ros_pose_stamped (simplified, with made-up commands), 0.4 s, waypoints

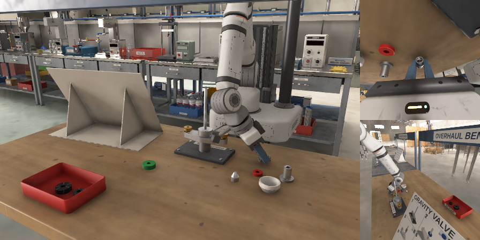R 433 208 23, -35 45 -82, -78 -62 0, 18. Base. Camera 1275 421 420, -81 -50 -31, -52 85 -1
pose: {position: {x: 0.4334, y: 0.2078, z: 0.0229}, orientation: {x: -0.859, y: 0.415, z: 0.269, w: 0.132}}
gripper: {position: 0.0182}
base: {forward: 0.0000, left: 0.0000, turn_left: 0.000}

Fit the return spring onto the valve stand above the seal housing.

pose: {position: {x: 0.4328, y: 0.2079, z: 0.0335}, orientation: {x: -0.859, y: 0.414, z: 0.270, w: 0.134}}
gripper: {position: 0.0127}
base: {forward: 0.0002, left: 0.0000, turn_left: 0.000}
